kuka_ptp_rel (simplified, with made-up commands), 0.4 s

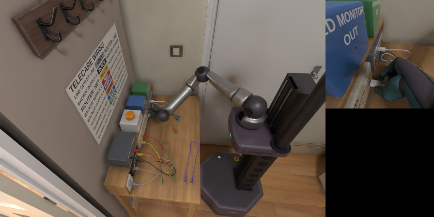R joints 43 87 62 87 45 -80 -11, 663 -157 838, 58 -7 -81, -11 -99 0, 1, tips 13 35 124, 16 58 126, 7 45 63, -10 41 57, -22 41 51. Torso joints 732. Base. Camera 394 685 1845, 14 -67 -73, -99 -14 -6

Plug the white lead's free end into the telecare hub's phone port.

PTP_REL {A1 -0.44, A2 0.06, A3 0.03, A4 -0.87, A5 0.22, A6 0.27, A7 -0.38}
GRIP(0.0)
SET_thumb({thumb_x 0.9, thumb_y 0.5, thumb_z -0.5})
SET_ring({ring_x -1.1, ring_y 2.7, ring_z -1.7})
SET_little({little_x -0.5, little_y 1.4, little_z -0.3})
